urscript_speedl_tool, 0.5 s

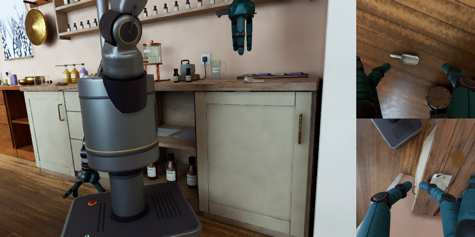R 319 -82 1273, -1 100 0, 28 0 96, 21, tips 0 -26 232, 37 163 208, 0 23 235, -37 156 213. L -663 854 1566, -11 99 5, 98 12 -17, 171, tips 0 104 232, 37 -164 207, 0 -96 234, -37 -163 208. Camera 992, -1 20 98, 100 5 0

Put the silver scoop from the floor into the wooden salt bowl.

speedl(in_tool([0.000, 0.001, 0.000, 0.00, 0.00, 0.00]), a=5) # right
rq_move(228) # right
set_thumb([0.000, 0.000, 0.000]) # right
set_index([0.000, 0.000, 0.000]) # right
set_middle([0.000, 0.000, 0.000]) # right
set_ring([0.000, 0.000, 0.000]) # right
speedl(in_tool([-0.005, -0.030, 0.008, 0.04, 0.02, -0.52]), a=5) # left
rq_move(86) # left
set_thumb([0.000, -0.026, 0.000]) # left
set_index([0.000, 0.000, 0.000]) # left
set_middle([0.000, 0.043, 0.000]) # left
set_ring([0.000, 0.000, 0.000]) # left
